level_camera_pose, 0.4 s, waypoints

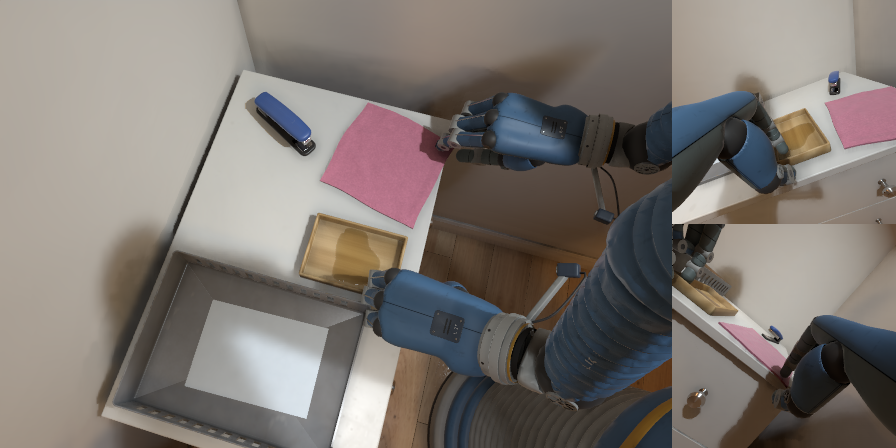R 237 809 418, -53 80 27, -80 -58 14, 14, tips 26 47 198, 28 104 200, 11 70 120, -18 65 107. L 105 784 140, -16 95 29, 95 22 -22, 12, tips 27 -47 198, 29 -101 200, 11 -70 120, -18 -65 107. Camera 817, 0 95 31, 100 0 0
R559702354447580527420442514014t500500500i500500500m500500500r500500500 L526696285484595529595522478012t500500500i500500500m500500500r500500500

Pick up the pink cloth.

R561703354441576528424436512014t501500500i500499500 L526696285485595529595522478012m499500500r500500499
